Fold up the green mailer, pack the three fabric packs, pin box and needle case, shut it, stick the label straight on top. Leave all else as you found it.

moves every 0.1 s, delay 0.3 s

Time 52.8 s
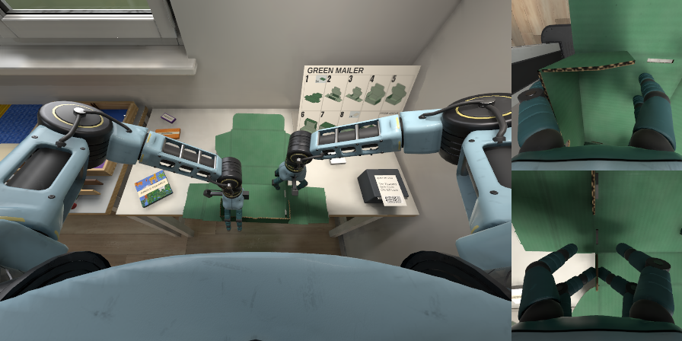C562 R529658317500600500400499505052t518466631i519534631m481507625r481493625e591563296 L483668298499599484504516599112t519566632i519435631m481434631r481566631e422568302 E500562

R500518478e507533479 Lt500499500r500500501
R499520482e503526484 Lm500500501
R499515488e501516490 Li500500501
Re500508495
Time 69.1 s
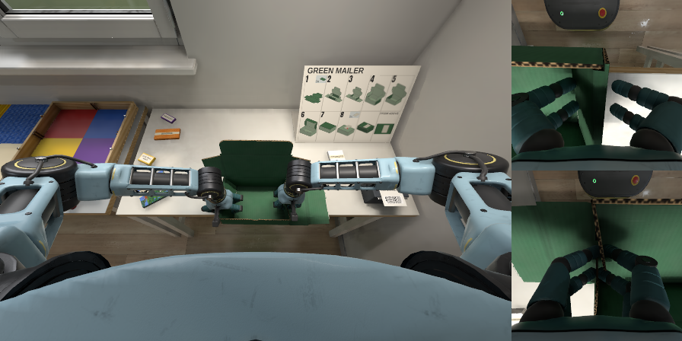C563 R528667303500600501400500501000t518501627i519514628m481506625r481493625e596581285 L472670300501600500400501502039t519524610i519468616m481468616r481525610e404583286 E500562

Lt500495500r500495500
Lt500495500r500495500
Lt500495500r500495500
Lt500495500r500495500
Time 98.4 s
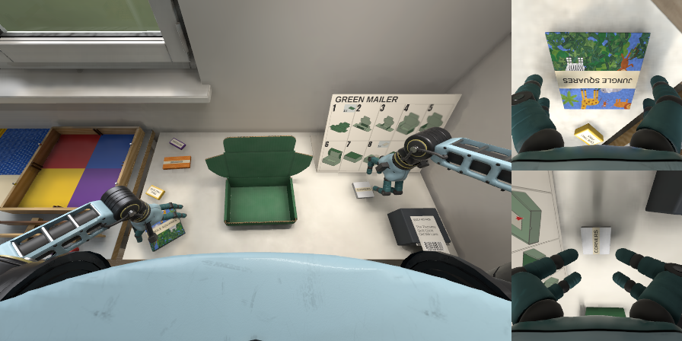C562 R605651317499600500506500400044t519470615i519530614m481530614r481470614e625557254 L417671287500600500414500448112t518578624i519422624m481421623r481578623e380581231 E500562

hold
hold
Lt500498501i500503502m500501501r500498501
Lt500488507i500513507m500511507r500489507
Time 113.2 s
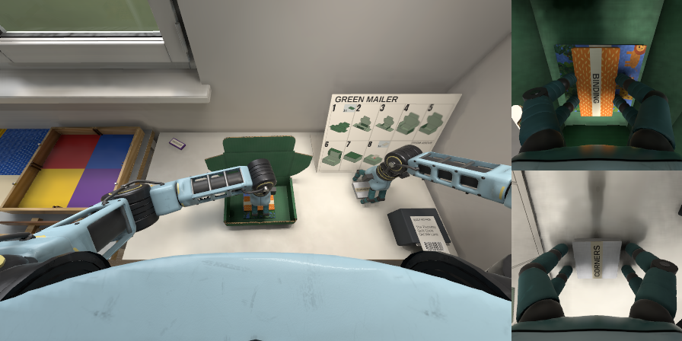C563 R604671317500600500507500400078t519453631i519547631m481547631r481454631e620565262 L504667304500600500498500600049t519531630i519466631m481467631r481532631e432603280 E500562

L498502499
R498499500
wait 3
Rt500505500i500494500m500495500r500505500
Rt500511500i500488500m500489500r500511500
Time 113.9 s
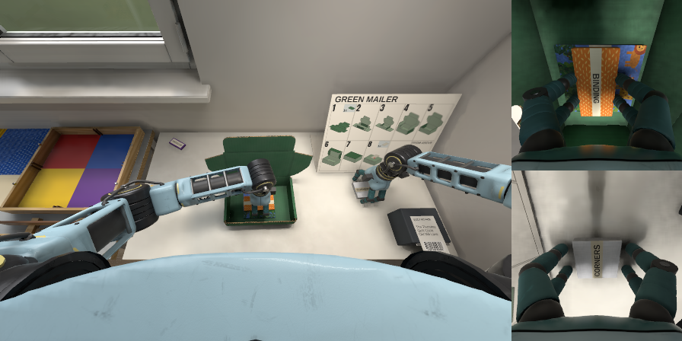C563 R604671318500600500507500400078t519453631i519547631m481547631r481454631e620565262 L504667304500600500498500600049t519531630i519466631m481467631r481532631e432603280 E500562

Rt500511500
Rt500504500m500494500
Rt500515497i500475495m500476495r500524495
Rt500528493i500457486m500458486r500542486
Rt500531491i500454482m500454482r500546482
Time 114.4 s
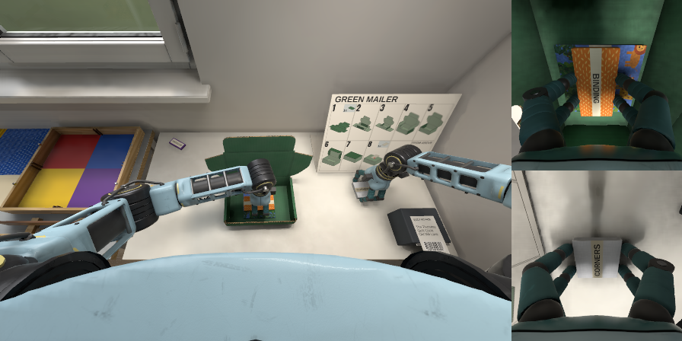C563 R604671318500600500507500400061t519462631i519538631m481539632r481462632e620565262 L504667304500600500498500600049t519531630i519466631m481467631r481532631e432603280 E500562

Rt500525494i500460487m500461487r500539487
Rt500520496i500466491m500467491r500532491
Rt500516497i500472494m500473494r500526494
Rt500514498i500475495m500476495r500523495
Rt500512498i500478496m500479496r500520496
Rt500511499i500480497m500481497r500519497
Rr500519497 L499500499500500500500
hold
hold
hold
L499499499
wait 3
R499489499 L499500499t500488498i500521496m500520496r500481496
R499477500t500513498i500478496m500479496r500521496 Lt500496499i500506499m500506499r500494499
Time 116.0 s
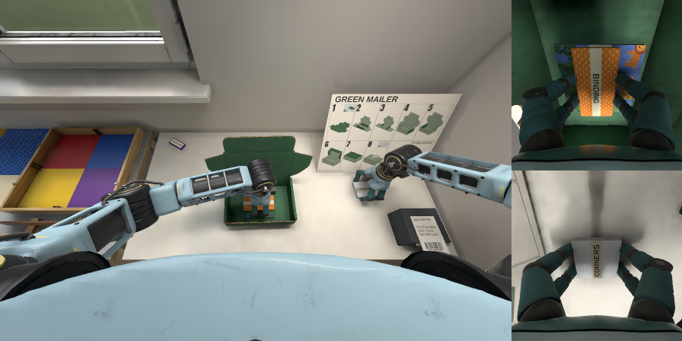C563 R604671317500600500507500400058t519463631i519537631m481537631r481463631e620565262 L504667304500600500498500600049t519531630i519466631m481467631r481532631e431603280 E500562

R499463500 Lt500501500i500499500m500499500r500501500
R498456499 L499498499t500503500i500497500m500497500r500503500
R492455497 L498488499t500506500i500495500m500495500r500505500
R483460493 L497475499t500512500i500490500m500489500r500511500
R466470487 L495462499t500509500i500492500m500492500r500509500
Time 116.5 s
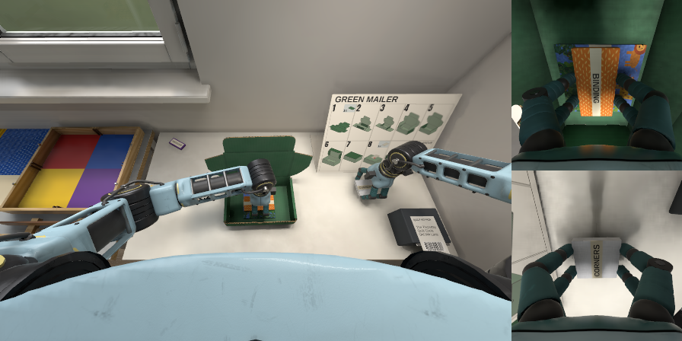C563 R604663318501600500506500400058t519463631i519537631m481537631r481463631e623561258 L504667304500600500498500600052t519533630i519465631m481465631r481534631e431603280 E500562

R450480481 L493455499i500496500m500495500
R437486478500501500500i500479497m500480497r500520497 L484460498500502500500m500499500r500502500
R430489476 L471469496500504500500t500500501
R426490473499501501500 L451479493500506501500
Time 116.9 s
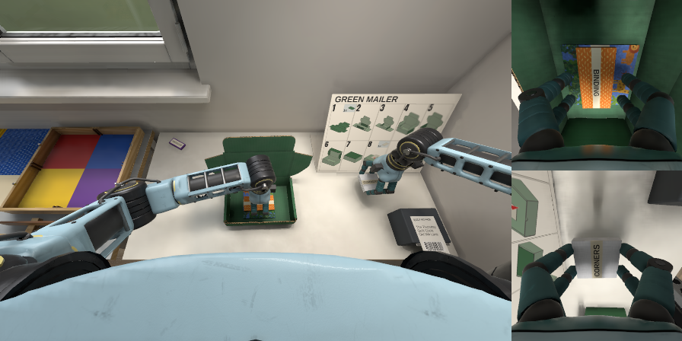C563 R597650315501600500506500400058t519463631i519537631m481537631r481463631e624558254 L503658304500600500498500600071t519543630i519456631m481457631r481543631e429601282 E500562

R424491471499501501500e488509529 L434486489500508501500
R424493472 L422489488499509501500
R424495476500501501500 L417490488499510500500
R422497482500501501500 L416492494499510500500
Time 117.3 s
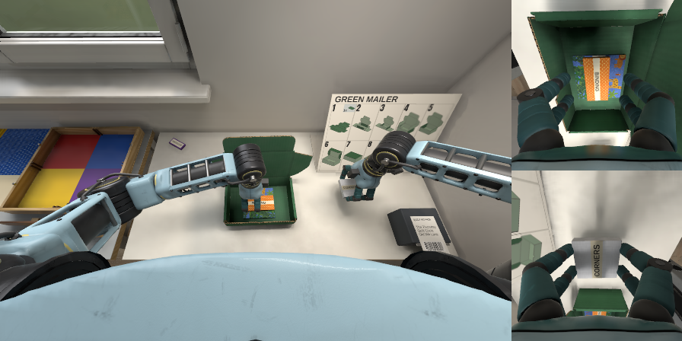C563 R573646307501600500505500400058t519463631i519537631m481537631r481463631e622560260 L492648303500600501503499600071t519544631i519456631m481456631r481544631e415597280 E500562

R421499490 L417496500499510501500
R421501499500501501500 L418503510499510501500
R424504506e441522549 L418509517500510501500
R429506509500501501500e439519541 L418512522500509501500
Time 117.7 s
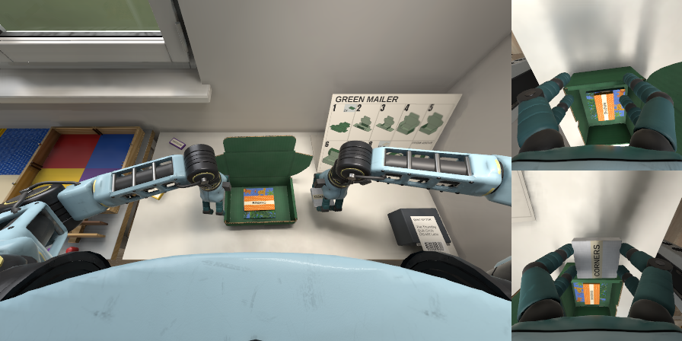C563 R547645300501600500504500400058t519463631i519537631m481537631r481463631e612567276 L465645300501600501514499599071t519544631i519456631m481456631r481544631e391586269 E500562

R436510508500501501500e443517531 L417512523500509501500
R453519506 L419510525500509500500
R471529503 L423508525501509500500
R488535501 L434507522501508501500
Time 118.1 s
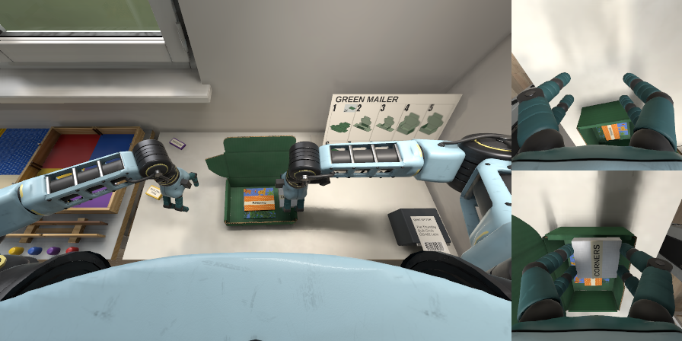C563 R522646302501600500503500400058t519463631i519537631m481537631r481463631e592574292 L437648306500600500526500597071t519544631i519456631m481456631r481544631e379572258 E500562

R497537500 L448506517501507501500
R501532501 L468504510
R502525501
R502515500
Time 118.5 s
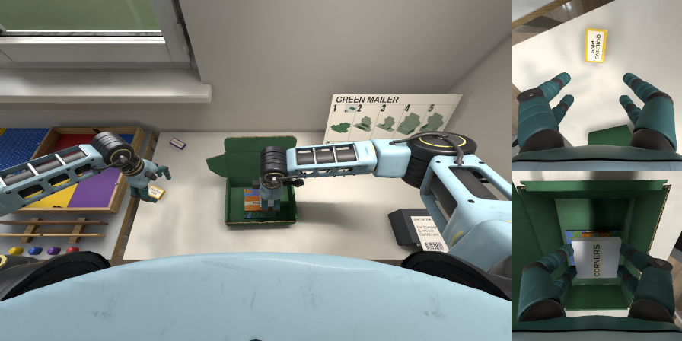C563 R511656304500600499502499400058t519463631i519537631m481537631r481463631e584581293 L411651315500600500536500593071t519544631i519456631m481456631r481544631e377566254 E500562

hold
L501499499
hold
hold
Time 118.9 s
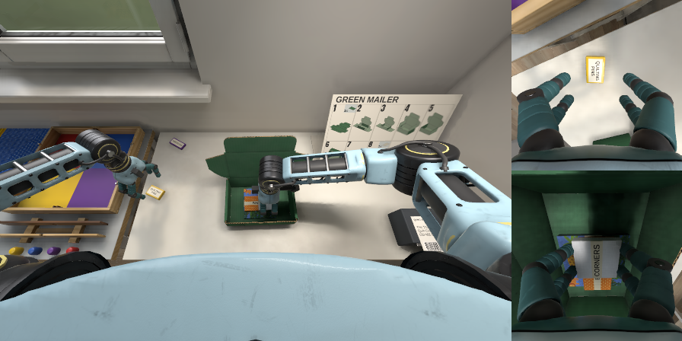C563 R511664304500600500502500400058t519463630i519537631m481537631r481463631e582583292 L405652317500600500538500592071t519544631i519456631m481456631r481544631e376565253 E500562

hold
hold
L502499500
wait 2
L502499499
Rt500512499i500479496m500481497r500519497
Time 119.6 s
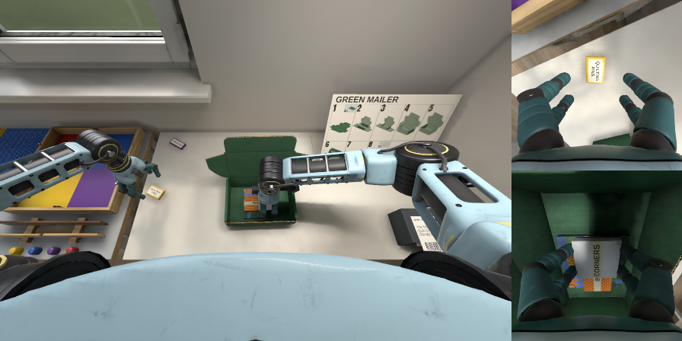C563 R511664304500600500502500400058t519463630i519537631m481537631r481463631e582583292 L405652317500600500538500592071t519544631i519456631m481456631r481544631e376566254 E500562

hold
hold
Rt500506500i500490499m500490499r500510499 L499513497500501500500t500498500i500504500m500505500r500495500
Rt500501500i500501500m500501500r500501500 L498527495500502500500t500491499i500515499m500515499r500485499
Rt500498500i500502500m500502500r500498500 L498533494t500496500i500506500m500507500r500493500
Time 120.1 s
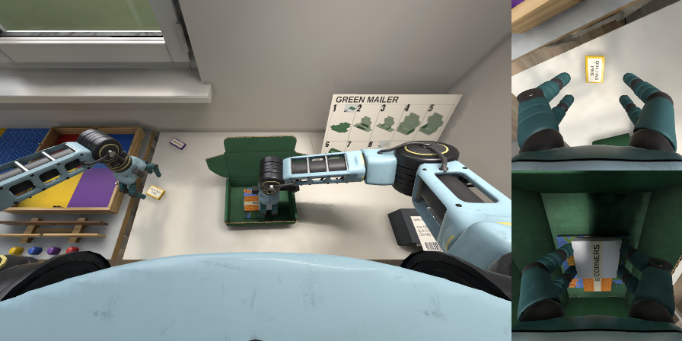C563 R511664304500600500502500400058t519463631i519537631m481537631r481463631e582583292 L406652317500600500538500592071t519544631i519456631m481456631r481544631e376566254 E500562

R502499499t500496500i500504500m500504500r500496500 L500530495500502500500t500501500i500498500m500498500r500502500
R502490498t500490500i500509500m500509500r500490500 L501524496t500503500
R502478498i500509500m500509500 L503521497i500495500
R502466498t500495500i500506500m500505500r500494500 L502519499
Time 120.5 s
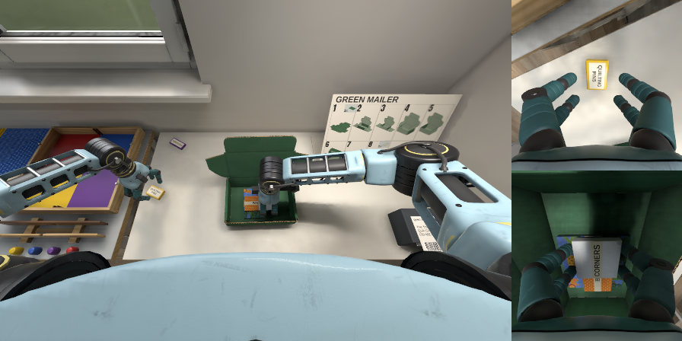C563 R511664304500600500502500400063t519461631i519540631m481540631r481461631e582583292 L405662316500600500540500592059t519539631i519464631m481464631r481536631e378570255 E500562

R504461498i500502500r500498500 L501518499
R512465496 L501513499
R522473495
R538482493e534483489 L501501499
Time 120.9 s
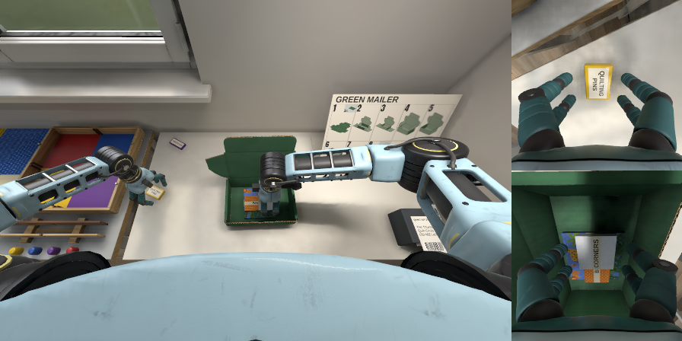C563 R511655304499600500502500400078t519453631i519547631m481547631r481453631e585580293 L405669316500600499541500591066t519541631i519459631m481459631r481540631e379573256 E500562

R552487490e546480480
R564488487
R570487485
R572488484
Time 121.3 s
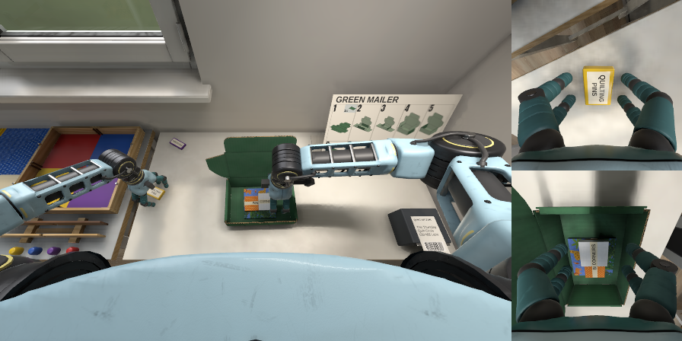C563 R522647302499600501502501400078t519453631i519547631m481547631r481453631e596574289 L405671316500600500541500591066t519541631i519459631m481459631r481541631e380574256 E500562

R569490485
R559492487
R546493489
R528495493
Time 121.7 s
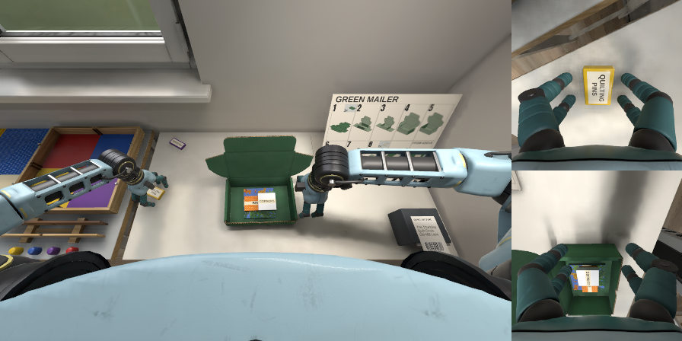C563 R545643297499600501502501400078t519453631i519547631m481547631r481453631e615565273 L405671316500600500541500591066t519541631i519459631m481459631r481541631e379574256 E500562

R514497496
hold
hold
hold
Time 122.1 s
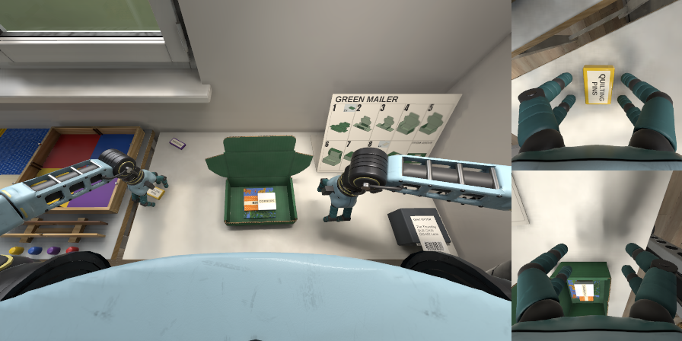C562 R557641294499600500502500400078t519453631i519547631m481547631r481453631e622561261 L405671316500600500541500591066t519541631i519459631m481459631r481541631e379574257 E500562

hold
hold
hold
R501500499 L499500499
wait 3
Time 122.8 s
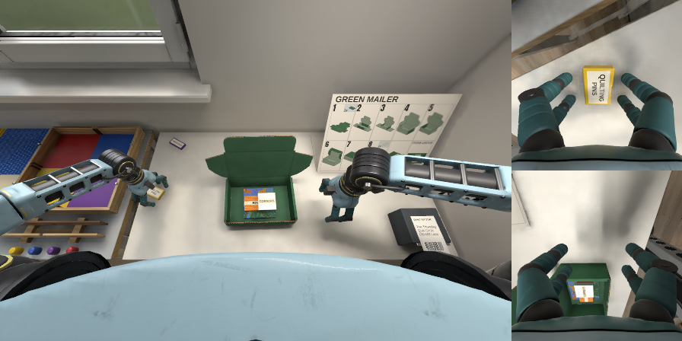C563 R558641294500600500502500400078t519453631i519547631m481547631r481453631e622561261 L405671316500600500541500591066t519541631i519459631m481459631r481541631e380574257 E500562

Lt500494500i500506500m500506500r500494500
Lt500488500i500512500m500512500r500488500
Lt500488500i500512500m500512500r500488500
Lt500488500i500512500m500512500r500488500
R500500499 Lt500496500i500505500m500504500r500496500
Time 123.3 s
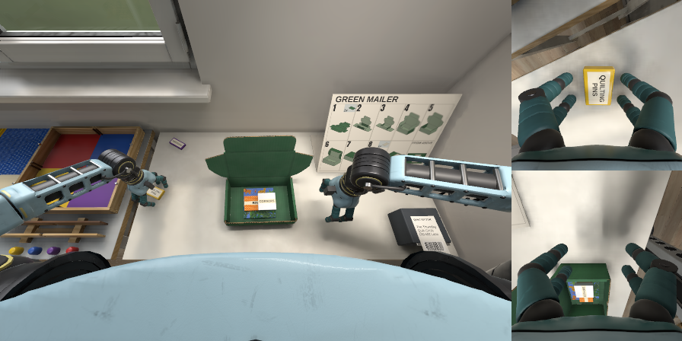C563 R558641294500600500502500400078t519453631i519547631m481547631r481453631e622561261 L405671316500600500541500591057t519536631i519463631m481464631r481536631e379574256 E500562

Lt500486497i500521495m500521495r500480495
Lt500475490i500538483m500538483r500463483
Lt500467484i500547472m500547471r500453471
Lt500469485i500545473m500545472r500455472
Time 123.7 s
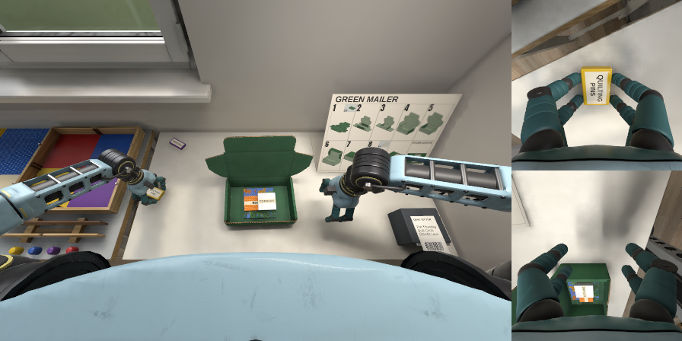C563 R558641294500600500502500400078t519453631i519547631m481547631r481453631e622561261 L405671316500600500541500591036t519526631i519473631m481474631r481526631e379574257 E500562

L500493499t500472487i500544475m500544474r500458475
L500480499t500473488i500543476m500543475r500459476
L500465499i500542476m500542476r500459477
L501453499i500542477
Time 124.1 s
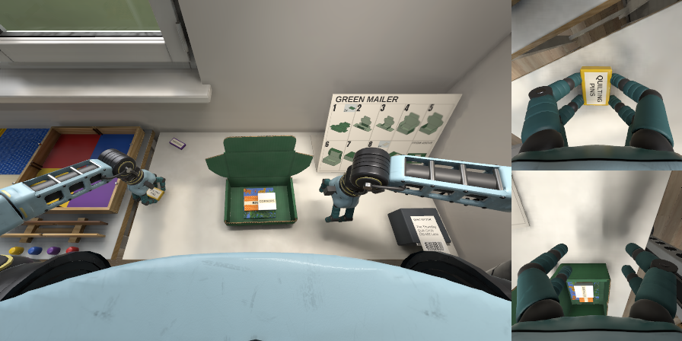C563 R558641294500600500502500400078t519453631i519547631m481547631r481453631e622561261 L405670316500600500541500591033t519523630i519474631m481475631r481524630e379574256 E500562

L507451497500499500500t500474489r500460478
L516457494500498500500
R501500499 L531468489499496500500
L547479483499493500500
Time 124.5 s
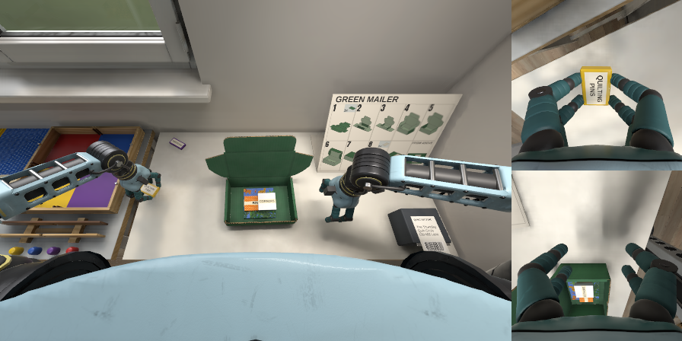C563 R558641294500600500502500400078t519453631i519547631m481547631r481453631e622561261 L405657315500600500540500591033t519524630i519474631m481475631r481524630e376567253 E500562

L562486477499491500500
L573489474500490500500
L578491473500489500500
L580492472500489500500e521535526
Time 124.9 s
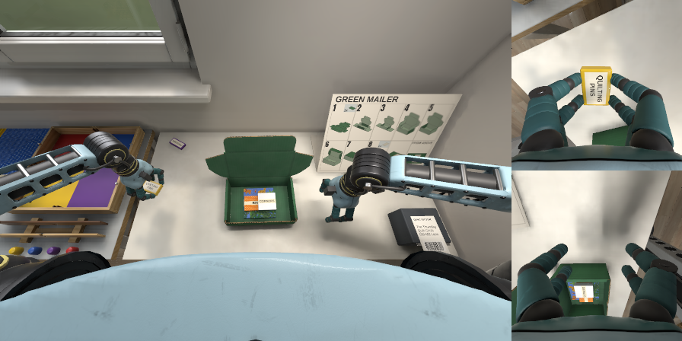C563 R558641294500600500502500400078t519453631i519547631m481547631r481453631e622561261 L419648310499600500534500594033t519524630i519474631m481475631r481524630e376566253 E500562

L581494474500489499500e530541531
L582496479500489499500e540546535
L583499487500488499500e552549539
L584501496500488500500
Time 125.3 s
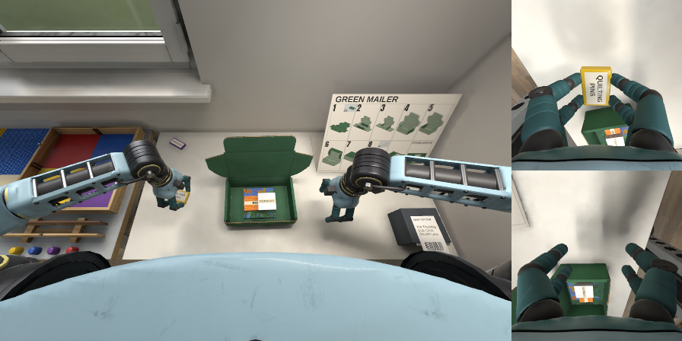C563 R558641294500600500502500400078t519453631i519547631m481547631r481453631e622561261 L446645301499600500521500598033t519524630i519474631m481475631r481524630e382577261 E500562

L582503504500489500500
L578505510500490499500
L565511512500492499500
L546520509500494499500
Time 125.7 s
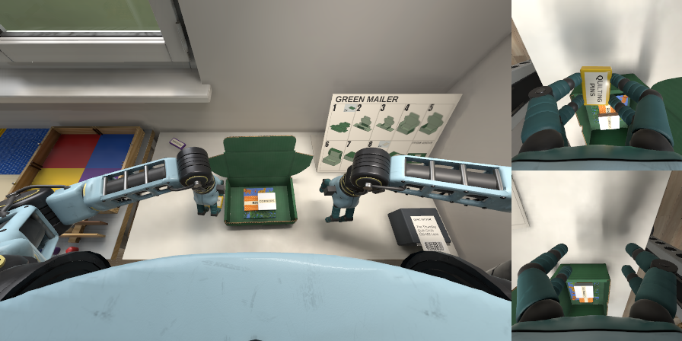C563 R558641294500600500502500400078t519453631i519547631m481547631r481453631e622561261 L474646298499600500507501600033t519524630i519474631m481475631r481524630e402593275 E500562

L527529506
L512536504501498499500
L504536502
L500532500
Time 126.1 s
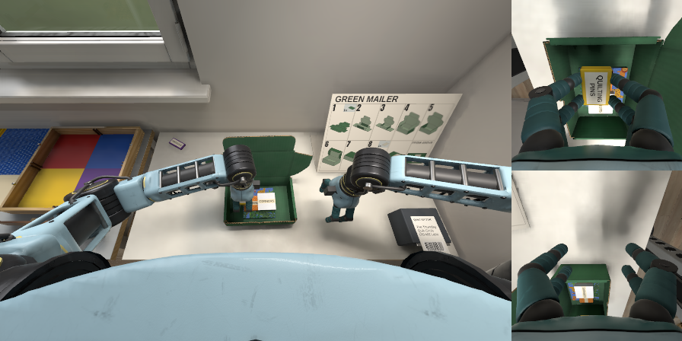C563 R558641294500600500502500400078t519453631i519547631m481547631r481453631e622561261 L493652302498600499499501600033t519524630i519474631m481475631r481524630e420600280 E500562

L499522499
L498512499
hold
hold
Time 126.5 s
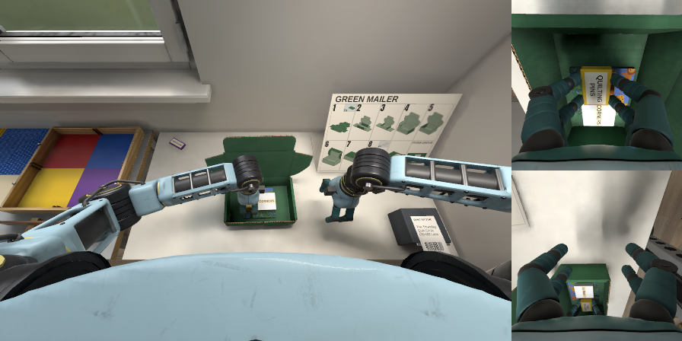C563 R558641294500600500502500400078t519453631i519547631m481547631r481453631e622561261 L494663303499600499498501600033t519524630i519474631m481475631r481524630e423602279 E500562

hold
hold
hold
hold
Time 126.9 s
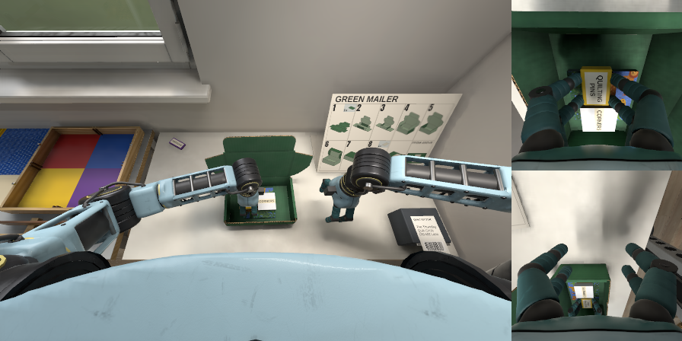C563 R558641294500600500502500400078t519453631i519547631m481547631r481453631e622561261 L494664303499600500498500600033t519524630i519474631m481475631r481524630e422602278 E500562

L499500500
L498500500
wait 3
Lt500481493i500533485m500534484r500468486
Lt500493499i500512497m500512497r500489497
Lt500501500i500499500m500499500r500501500
Lt500503500i500497500m500497500r500503500
Lt500504500i500495500m500495500r500504500
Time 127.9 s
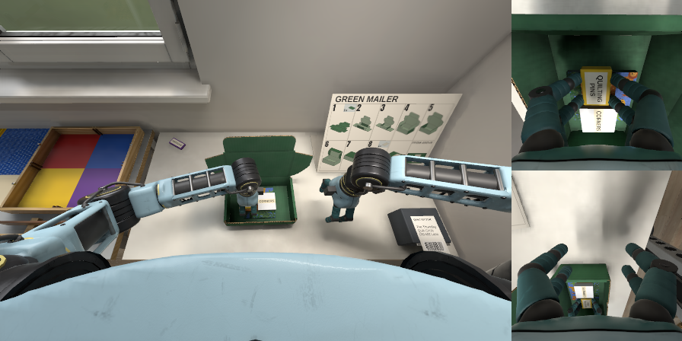C563 R558641294500600500502500400078t519453631i519547631m481547631r481453631e622561261 L494664303499600500498500600033t519524630i519474631m481475631r481524630e422602278 E500562

Lt500511500i500490500m500489500r500511500
Lt500510501
Li500494500m500494500
hold
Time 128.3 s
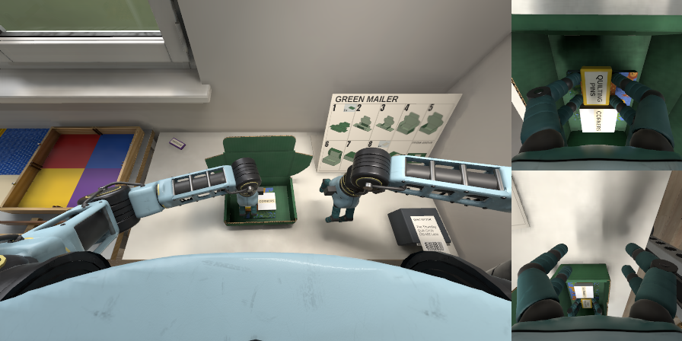C563 R558641294500600500502500400078t519453631i519547631m481547631r481453631e622561261 L494664303499600500498500600042t519528630i519470631m481471631r481528630e422602278 E500562

hold
hold
hold
L500497499
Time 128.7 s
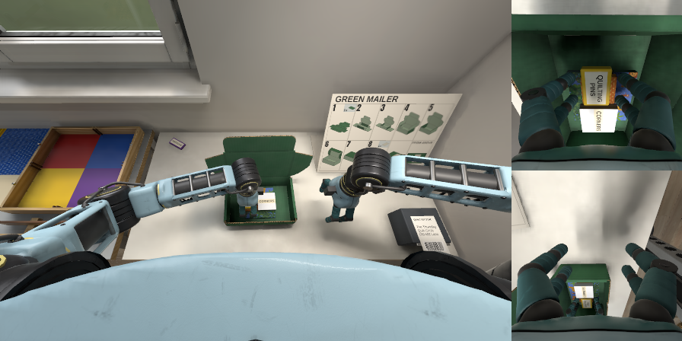C563 R558641294500600500502500400078t519453631i519547631m481547631r481453631e622561261 L494664303499600500498500600058t519537631i519463631m481463631r481537630e422602278 E500562

L499487499
L499475499
L497464499
L495459499500500501500
L485465499500502503500
L473474498501504505500
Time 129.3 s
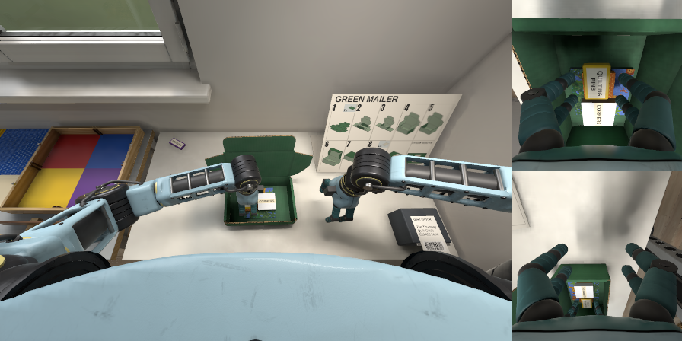C563 R558641294500600500502500400078t519453631i519547631m481547631r481453631e622561261 L494657303500600500498500600058t519537631i519463631m481463631r481537630e421601279 E500562

L455482497502507508500
L439486496503509511500e457473499
L429488496503511512500
L424489498503511513500
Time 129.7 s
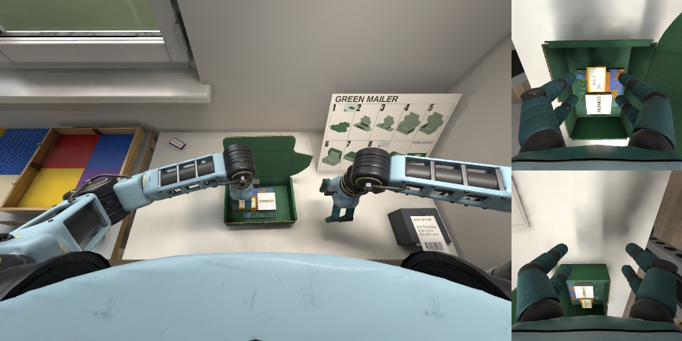C563 R558641294500600500502500400078t519453631i519547631m481547631r481453631e622561261 L486647302495600502502499600058t519537631i519463631m481463631r481537630e415597281 E500562

L424491501502512514500
L425494507503512515500
L431498521503512516500
L439502536503512515500
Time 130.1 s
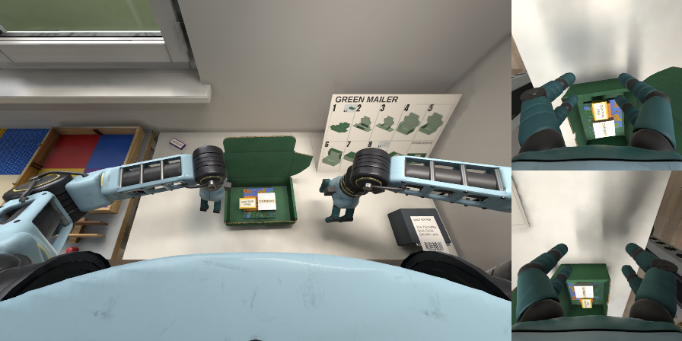C563 R558641294500600500502500400078t519453631i519547631m481547631r481453631e622561261 L461643302482598507516495599058t519537631i519463631m481463631r481537630e398587277 E500562

L449506551503512515500
L457510562504512515500
L463512568504512514500
L464513570505512514500
